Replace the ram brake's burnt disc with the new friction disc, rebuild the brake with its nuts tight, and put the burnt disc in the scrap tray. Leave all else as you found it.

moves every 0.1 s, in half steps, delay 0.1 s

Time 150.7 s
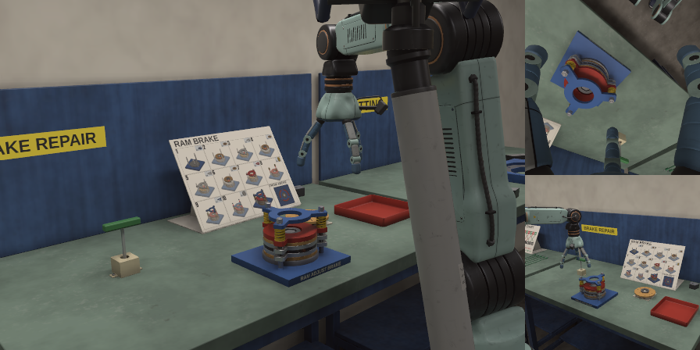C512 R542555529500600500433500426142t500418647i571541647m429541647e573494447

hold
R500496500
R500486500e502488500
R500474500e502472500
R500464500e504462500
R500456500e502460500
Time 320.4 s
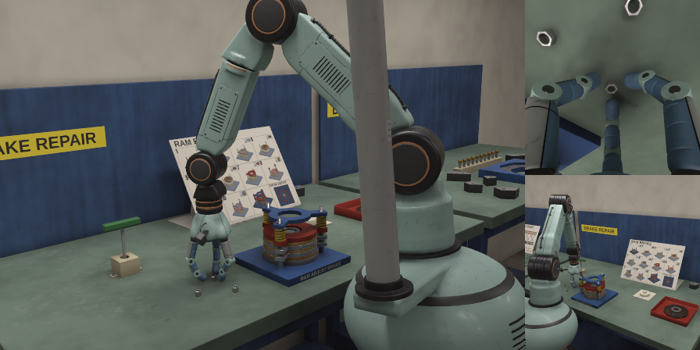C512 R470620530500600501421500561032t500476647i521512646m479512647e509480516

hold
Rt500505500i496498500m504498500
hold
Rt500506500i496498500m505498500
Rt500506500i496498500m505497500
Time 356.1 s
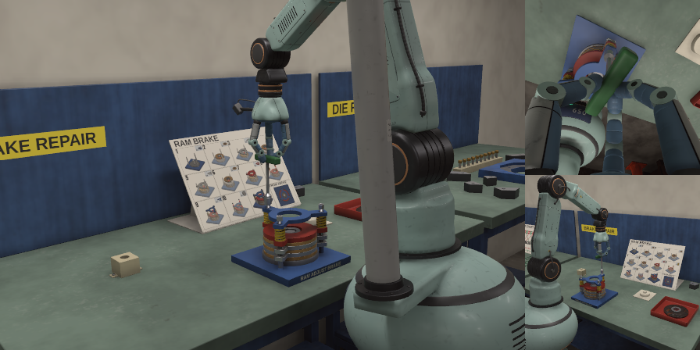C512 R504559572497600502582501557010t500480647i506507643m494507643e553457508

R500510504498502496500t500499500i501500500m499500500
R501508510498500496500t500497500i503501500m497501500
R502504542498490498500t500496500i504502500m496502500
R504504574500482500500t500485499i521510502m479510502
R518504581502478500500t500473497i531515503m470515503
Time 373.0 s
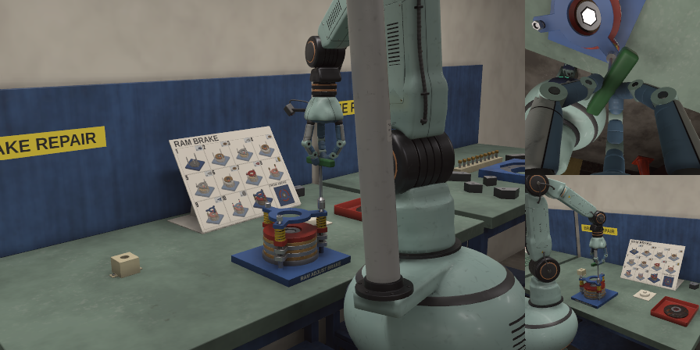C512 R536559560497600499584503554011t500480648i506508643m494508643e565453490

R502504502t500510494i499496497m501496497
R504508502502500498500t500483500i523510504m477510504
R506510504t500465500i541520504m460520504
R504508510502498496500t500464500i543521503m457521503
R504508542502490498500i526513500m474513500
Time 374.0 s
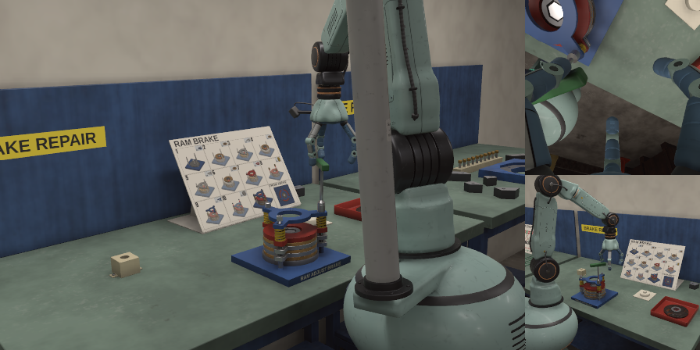C512 R544562578499600499573501568099t500442647i550528646m450528647e560455503

R549500479502478498500
R534500456500478498500
R507500444500478500500
R481500441500478500500
R454500452500478498500
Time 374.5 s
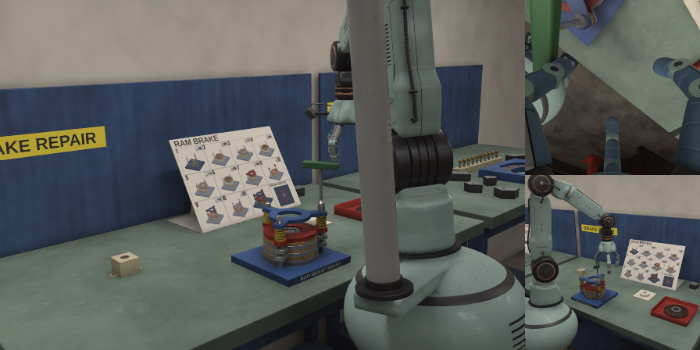C512 R552562569499600500558500582098t500444647i550528646m450528647e562454496

R432500471500478498500
R424500502498478500500
R429500530498478502500t500499500
R449500555500478502500
R469500568500478502500t500499500
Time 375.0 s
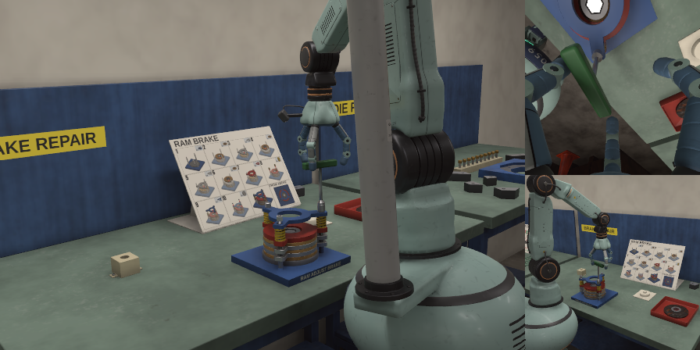C512 R534562568500600500539500592098t500443647i550528646m450528647e562454497

R499500568500478502500
R525500559500478502500t500501500
R546500536502478500500
R557500509502478500500t500502500
R551500477502478500500t500502500
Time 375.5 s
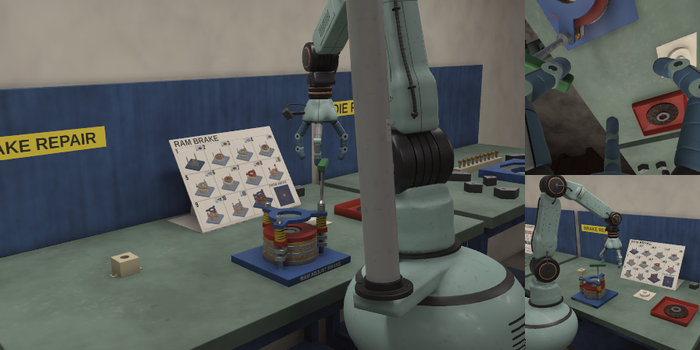C512 R539562582500600500518500598099t500442647i550528646m450528647e558456509

R536500452500478500500
R511500437500478500500
R483500433500478498500
R453500444500478498500
R434500463500478500500t500498500
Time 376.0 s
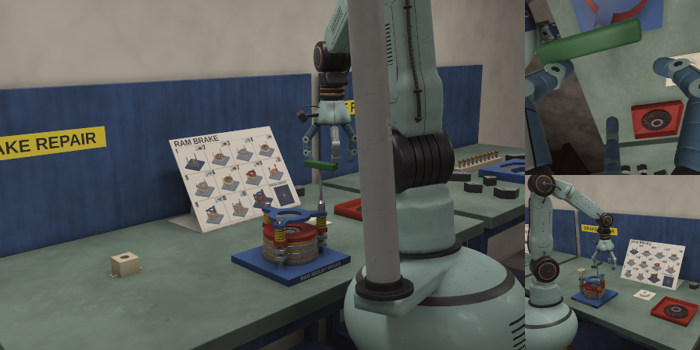C512 R542562568500600501497499600097t500445647i550528646m450528647e562454497

R425500492498478500500
R425498520498478500500t500498500
R442500545498480502500
R465500560500480502500
R497500562500478502500
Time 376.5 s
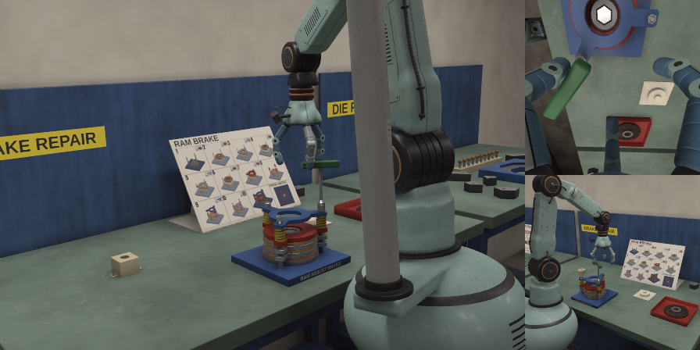C512 R524562572500600500477500597099t500441647i550528646m450528647e559455503

R523500555500478502500t500502500
R544500532502478502500
R554500507502478500500
R553500475502478500500t500501500
R542500450500478500500
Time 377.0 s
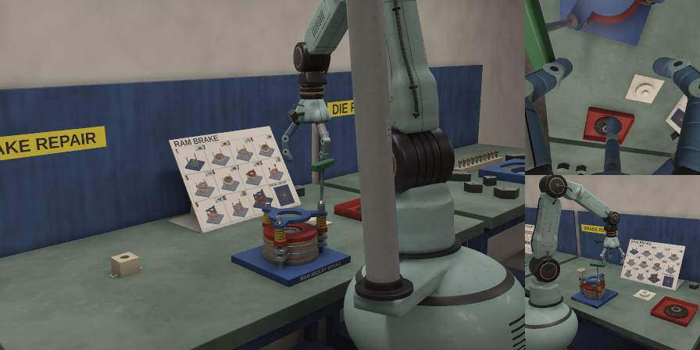C512 R533562580499600500457500590098t500444647i550528646m450528647e557456509

R517500433500478498500
R488500428500478498500t500499500
R459500436500478500500
R440500453498478500500t500498500
R429500482498478500500
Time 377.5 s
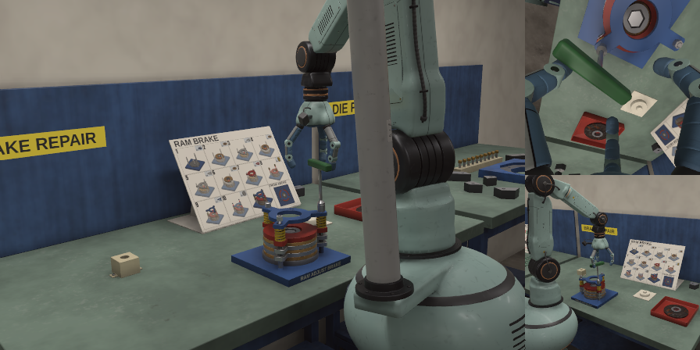C512 R531562563500600501439499579098t500444647i550528646m450528647e562454495

R426500510498478500500
R440500535500478500500
R463500552500478502500
R495500556500478502500
R523500553500478502500t500502500
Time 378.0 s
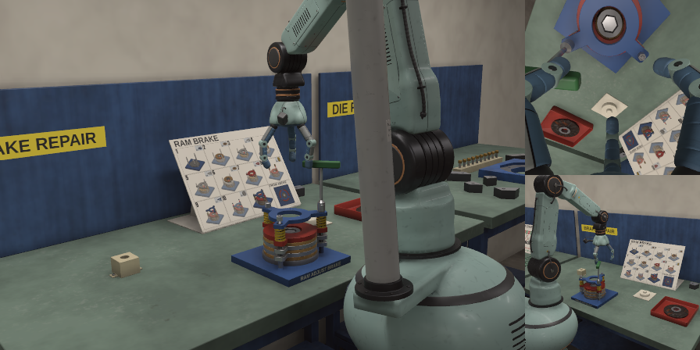C512 R516562570500600500423500564099t500441647i550528646m450528647e557455504

R546500532500478502500
R560500507500478500500t500501500
R559500475502478500500
R547500448502478500500
R524500429500478498500
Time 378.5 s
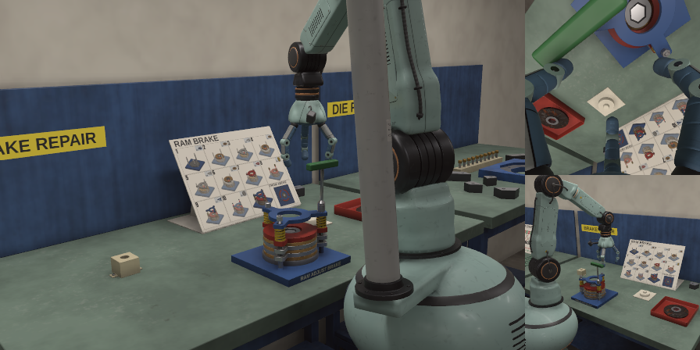C512 R529562572499600500411499547097t500444647i550528646m450528647e559455504

R498500424500478498500t500499500
R469500432500478500500
R447500447498478500500t500499500
R435500475498480500500t500499500
R430500502498480500500
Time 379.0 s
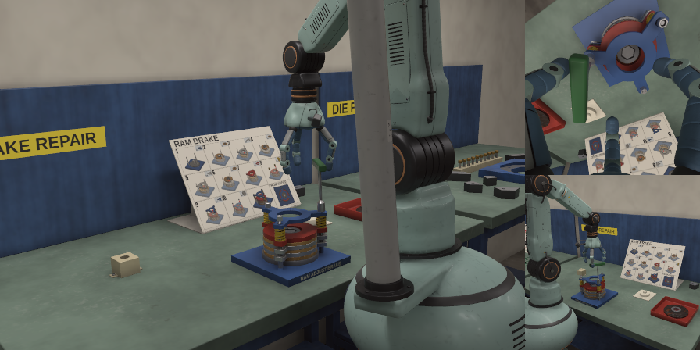C512 R523562555500600501404500527099t500442647i550528646m450528647e565453492

R443500529498478500500
R464500548500478502500
R497500554500478502500t500502500
R525500553500478502500
R550500534500478502500t500501500
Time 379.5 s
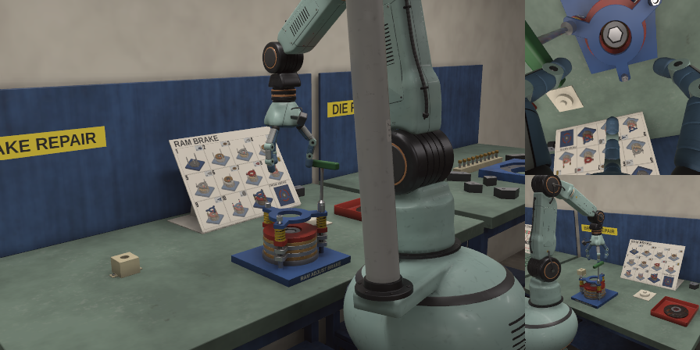C512 R514562565500600500400500506098t500443647i550528646m450528647e557455502

R565500509502478500500
R565500477502478500500
R557500449500478498500t500499500
R535500430500478498500t500498500
R512500429500476500500
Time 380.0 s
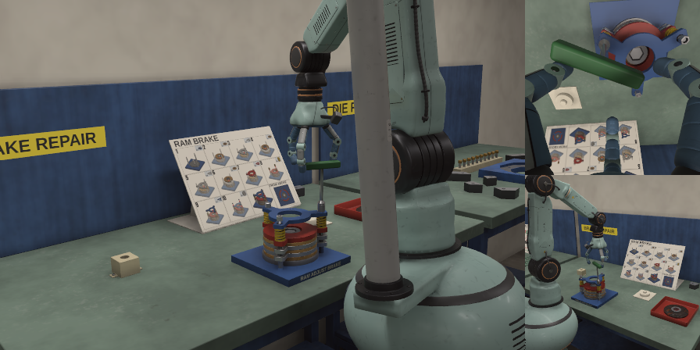C512 R530562560499600500401499485097t500444647i550528646m450528647e562454495

R508500458500472500500
R509500490500470498500t500499500
R506500504498480498500
Rt500501500
Rt500501500
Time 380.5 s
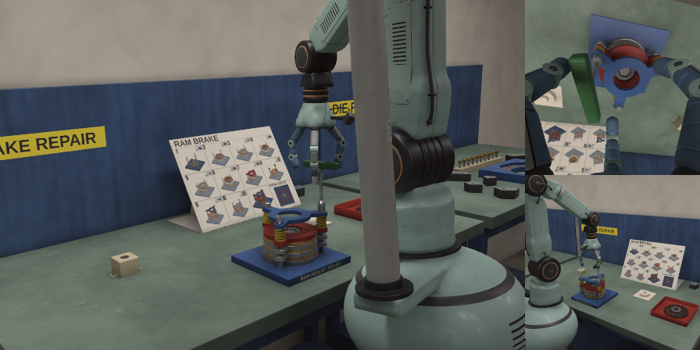C512 R531562553500600500407500464099t500442647i550528646m450528647e567453487

R500500500500500500500
hold
R502502500t500506500i494497500m505497500
R512502503t500512500i489494500m510494500
R522502509500502500500i489494500m510494500
R516502507500512500500t500504500i496497500m504498500
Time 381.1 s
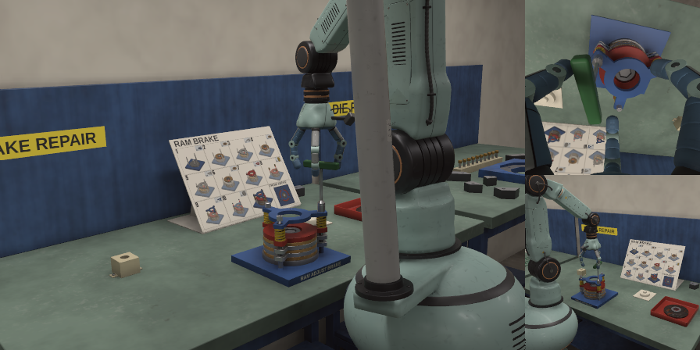C512 R533562553500600500407500464088t500449647i545526646m455526647e567453487

R502500504500528500500t500503500i497498500m504498500
R488500505500560500500t500507499i492495499m509495499
R482500509500592500500t500516497i480489495m520488495
R485500513500608500500t500523494i472484490m527484490
R487500515500610500500t500512498i486492496m514491496
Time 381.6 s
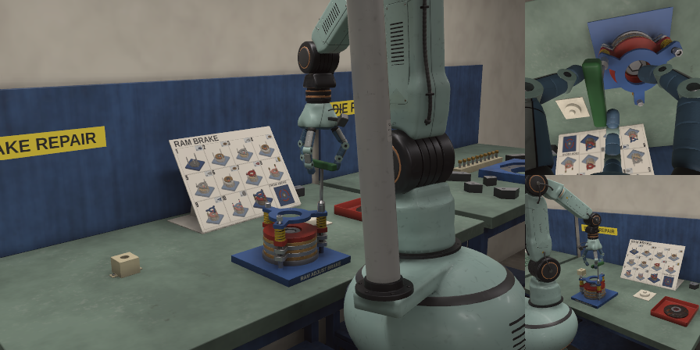C512 R533562555499600500400499508059t500461646i531518645m468519645e566453489

R489500517500610500500t500508499i494497500m506496500
R491500518500610500500t500507500i504502504m496498503
R495502518500612500500t500507499i505503503m490498504
R495504518500604500500t500507499i506504503m485499505
R493504510500568502500t500508498i506503502m481498506
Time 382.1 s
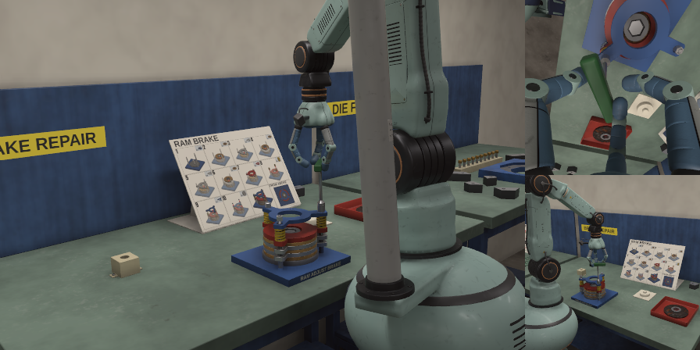C512 R532562560501600500455500589036t500462647i519511643m493517639e564453493

R486506503t500510498i505503502m475497509
Rt500502498i512507501m465502511
Rt500501499i511507501m464503512
R482508499496506504500i509505501m466505512
R484510493496470502500t500505500i505503501m467506511
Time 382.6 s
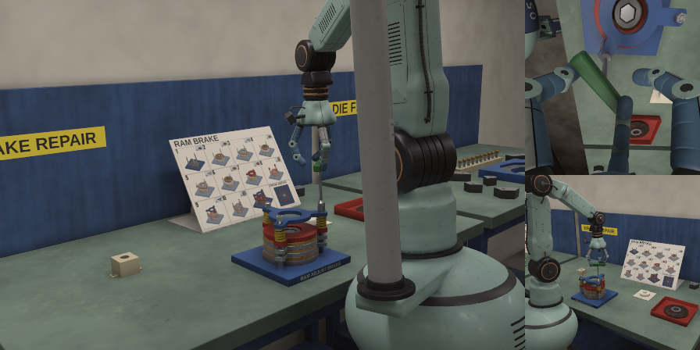C512 R533561561501600501478499597052t500452647i531518646m497518636e564453493

R483510485498430502500t500503499i505503500m467507510
R491510478498410502500t500501499i505503500m471506508
R503506482498402502500i504502500m482503503
R514498499498400502500m491500501
R521494515498402500500
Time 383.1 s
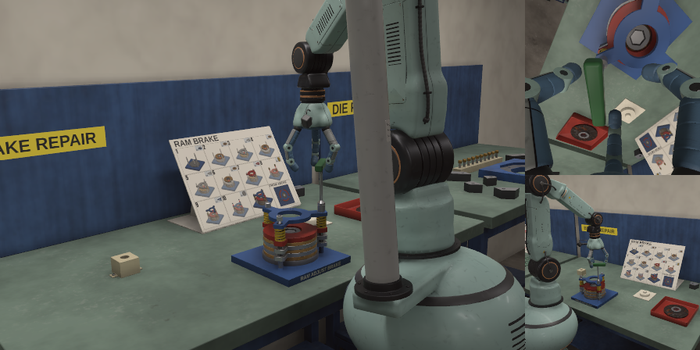C512 R531562558500600501422499563075t500453646i539523647m463525647e565453491

R515496515500438500500m499498500
hold
hold
hold
Rt500512500i490494500m510494500
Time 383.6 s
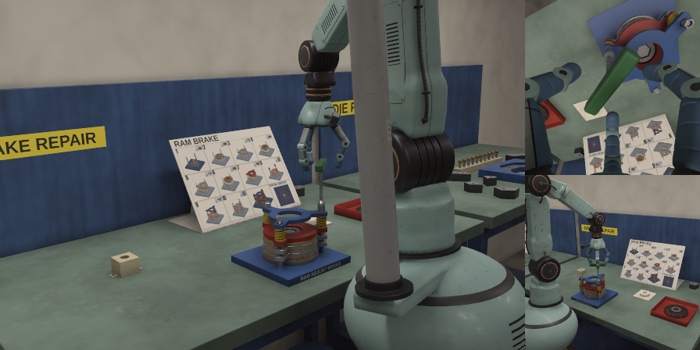C512 R534561560499600500402499520077t500453646i540523647m460523647e564453492

hold
Rt500512500i489494500m511494500
Rt500512500i489494500m511494500
Rt500512500i489494500m511493499
Rt500512500i489494500m512493499
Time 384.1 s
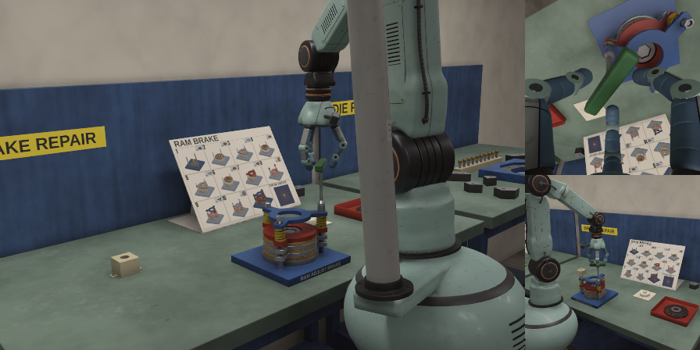C512 R534561560499600500402499520048t500468647i528516647m472516647e564453492

Rt500512500i489494500m511493500
Rt500503499i495497498m505498498
Rt500514493i483489489m517490490
Rt500525484i471481477m529482477
Rt500533478i468479471m532479471
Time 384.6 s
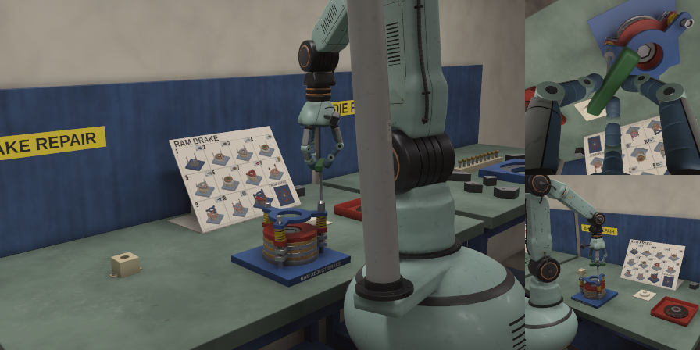C512 R534561560499600500402499521020t500480646i514509645m486510645e564453492

Rt500533478i478480480m521480480
R498486500t500534478i479479480m520479481
R498466500500502500500t500533478m519478481
R492452492500520500500t500532479i480478480
R475450477500552500500
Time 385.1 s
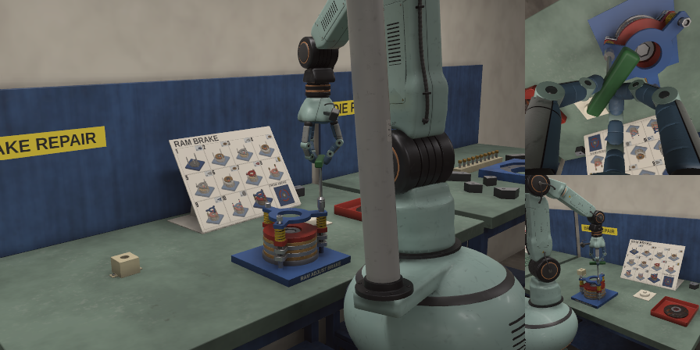C512 R533558560499600500402499521010t500481645i505508641m495508641e565453490

R456458462500576500500i481477480m518477480
R441468447498590500500
R435480441498590500500t500533478i482477481m517477481
R435490441498586500500
R445502449498576502500
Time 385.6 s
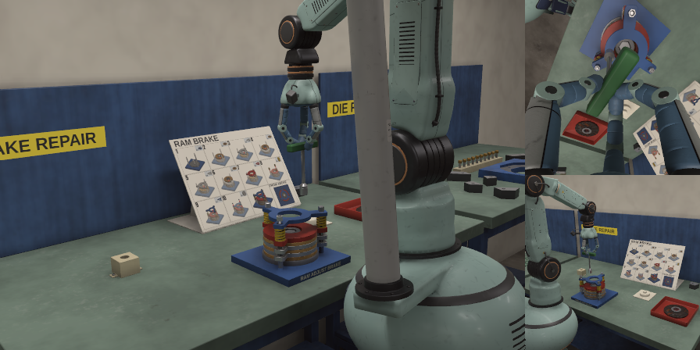C512 R521548549500600501438500578010t500481646i505508641m495508641e571453485

R462512462498562502500t500534477i483477482m516476482
R477518477498546502500
R487520489498534500500i485476483m515475483
R496514494500520500500
R498506498500508502500
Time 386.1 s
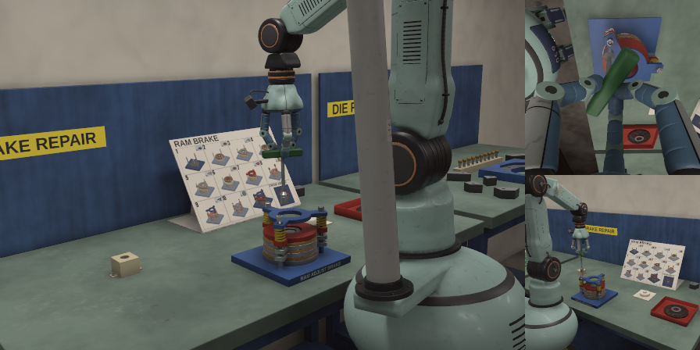C512 R511551540500600500487500599010t500480646i505508642m494508642e571453487

Rt500534476i486476483m513475483
hold
Rt500535476i487476484m512474483
R498504498
R494514492500502500500t500533479i474481474m525482475
